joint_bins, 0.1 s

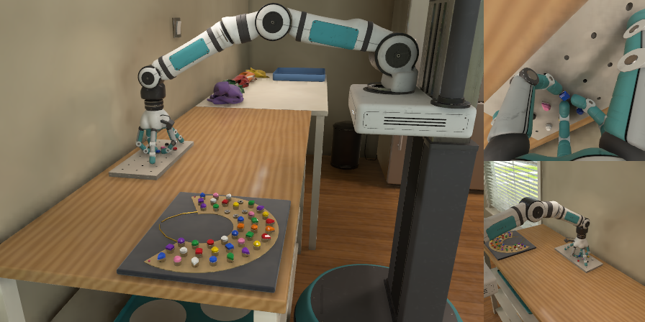R joints -5 69 49 0 62 9, 777 65 15, 0 0 -100, 100 -7 0, 22, tips 0 -19 133, 113 -37 129, 11 15 133, -11 15 133, -112 -36 129. Torso joints 672. Base. Camera 260 1251 444, 18 -92 -34, -98 -19 -1

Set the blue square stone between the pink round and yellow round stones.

128 128 128 128 128 128 27 128 130 128 128 128 128 127 126 128 129 126 128 128 128 128 128 128 128 128
